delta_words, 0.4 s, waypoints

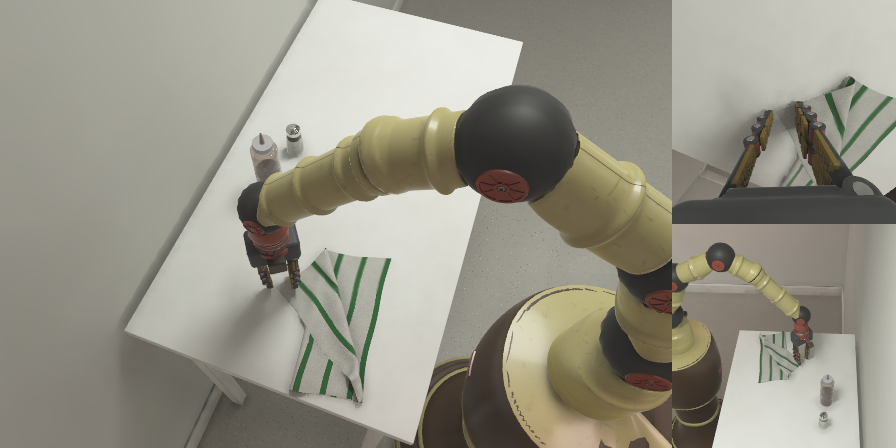R -112 951 405, 0 100 0, 97 0 25, 36. Camera 1900, 0 87 49, 100 0 0

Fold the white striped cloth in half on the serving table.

R right 3 down 18 tipaway 0 close 9
